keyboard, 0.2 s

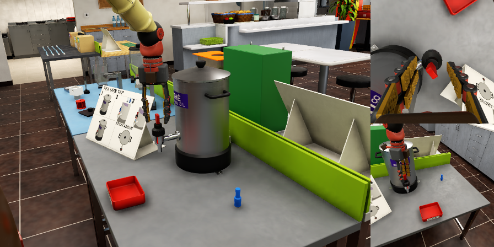R -114 369 1066, 0 100 0, -99 0 14, 54. Base. Camera 583, -2 35 94, 100 4 0

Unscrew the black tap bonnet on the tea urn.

> f24
